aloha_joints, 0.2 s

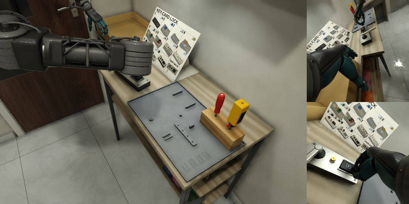R joints 82 32 -113 112 32 -68 97, 487 -54 102, 0 -1 -100, 100 7 0, 21, tips 15 29 124, 24 66 125, 6 65 125, -10 42 56. L joints 38 83 -57 101 115 -52 -64, 453 394 149, 0 0 -100, -42 91 0, 96, tips 15 12 123, 21 -106 124, 4 -106 125, -13 -107 122. Torso joints 418. Base. Camera 93 -871 783, 37 60 -71, 85 -53 -1
[0.664, 1.445, -0.989, 1.757, 2.012, -0.903, -1.118, 1.00, 0.015, 0.012, 0.123, 0.021, -0.106, 0.124, 0.004, -0.106, 0.125, -0.013, -0.107, 0.122, 1.424, 0.551, -1.967, 1.949, 0.561, -1.180, 1.688, 0.22, 0.015, 0.029, 0.124, 0.024, 0.066, 0.125, 0.006, 0.065, 0.125, -0.010, 0.042, 0.056, 0.418, 0.000, 0.000, 0.000]

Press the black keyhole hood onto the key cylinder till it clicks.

[0.664, 1.446, -0.989, 1.758, 2.014, -0.901, -1.119, 1.00, 0.015, 0.012, 0.123, 0.021, -0.106, 0.124, 0.004, -0.106, 0.125, -0.013, -0.107, 0.122, 1.399, 0.403, -1.952, 1.839, 0.575, -1.169, 1.682, 0.06, 0.017, 0.048, 0.118, 0.022, 0.056, 0.122, 0.006, 0.055, 0.121, -0.010, 0.041, 0.056, 0.418, 0.000, 0.000, 0.000]
